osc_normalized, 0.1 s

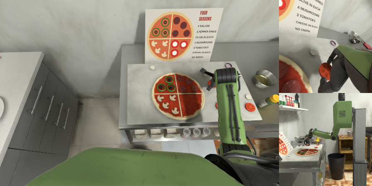R 525 -359 994, 0 0 -100, 77 -63 0, 29, tips 16 17 109, 16 77 109, 6 45 64, -10 42 57. Camera 115 4 1623, 47 3 -88, 7 -100 0

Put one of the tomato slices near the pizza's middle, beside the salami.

[-0.042, 0.078, 0.005, -0.001, -0.015, 0.060, 0.45, 0.000, 0.000, 0.000, 0.000, 0.000, 0.000, 0.000, 0.000, 0.000, 0.000, 0.000, 0.000]
